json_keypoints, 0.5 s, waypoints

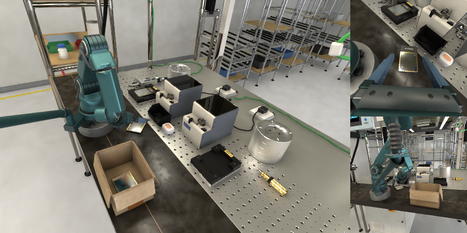R 159 24 54, 9 77 -64, 100 -5 8, 80. Camera 418 -604 578, -11 80 -60, 98 19 8
{"arm": {"points": [148.2, -68.4, 130.7, 109.5, 26.3, 50.5, 209.1, 20.9, 58.5]}}

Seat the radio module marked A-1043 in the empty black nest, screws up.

{"arm": {"points": [152.0, -61.2, 110.4, 113.5, 33.6, 30.3, 213.0, 27.9, 38.2]}}
